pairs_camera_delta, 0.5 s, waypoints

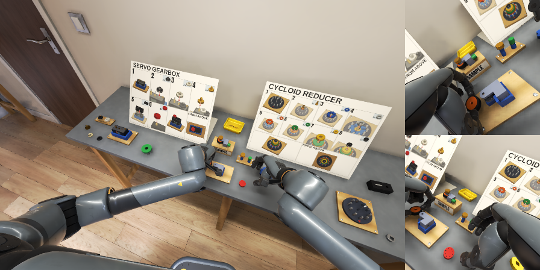R 193 139 635, -30 52 80, 19 -79 58, 45, tips 16 16 123, 26 77 125, 6 77 125, -13 40 67. L 21 117 736, 1 63 78, -36 73 -58, 13, tips 17 -25 108, 26 -65 108, 6 -45 63, -14 -43 57. Base. Camera 671, 0 -64 -77

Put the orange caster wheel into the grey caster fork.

R: grip=+1 thumb thumb_x=+0 thumb_y=+0 thumb_z=+0 index index_x=+0 index_y=+0 index_z=+0 middle middle_x=+0 middle_y=+1 middle_z=+0 ring ring_x=+0 ring_y=+0 ring_z=+0 | L: position x=+10 y=+6 z=-2 rotation rx=-1.0 ry=+0.0 rz=+0.0 grip=-13 thumb thumb_x=+2 thumb_y=-7 thumb_z=-2 index index_x=-1 index_y=+7 index_z=-3 middle middle_x=+0 middle_y=+0 middle_z=+0 ring ring_x=+0 ring_y=+0 ring_z=+0 | base forward=+0 left=+0 turn_left=+0.0
